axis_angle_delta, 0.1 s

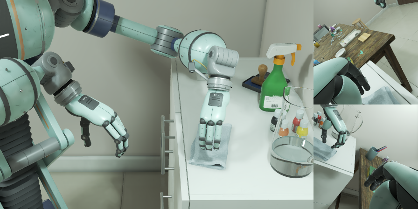R 453 40 139, 8 4 -100, 90 42 9, 76, tips 15 2 124, 21 92 126, 4 92 125, -12 93 121. L 550 303 64, 0 0 -100, -52 86 0, 28, tips 15 -26 124, 21 -68 125, 4 -68 125, -12 -69 122. Camera 1137 -483 765, -60 61 -52, 71 70 0

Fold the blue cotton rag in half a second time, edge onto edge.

right thumb: 0.0 0.0 0.0; index: 0.0 0.0 0.0; middle: 0.0 0.0 0.0; ring: 0.0 0.0 0.0
left position: -0.1 0.0 -0.5; gripper: 2.8; thumb: 0.0 0.0 0.0; index: 0.0 0.0 0.0; middle: 0.0 0.0 0.0; ring: 0.0 0.0 0.0
